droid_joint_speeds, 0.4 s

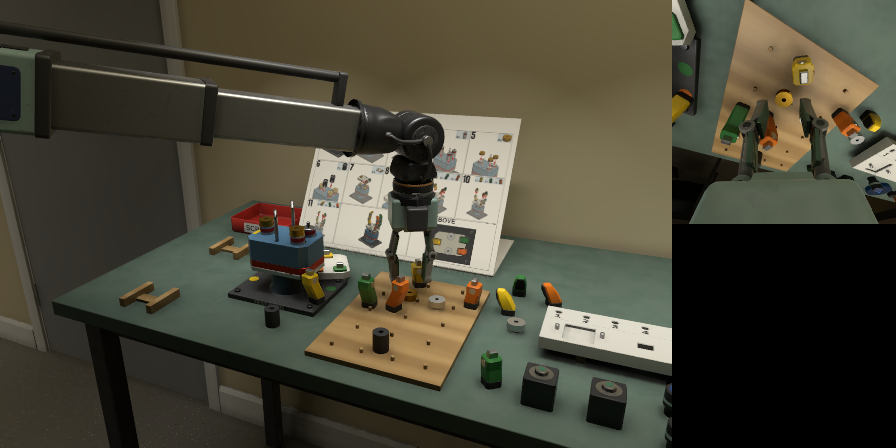R joints 44 79 168 182 0 -80 -75, 624 -547 55, -1 0 -100, 52 -85 -1, 40. Torso joints 706. Base. Camera -176 -850 456, 82 45 -35, 47 -88 -2

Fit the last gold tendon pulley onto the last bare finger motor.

[0.00, -0.05, 0.002, 0.002, 0.00, 0.07, 0.00, 0.58, 0.000, 0.000, 0.000, 0.000]
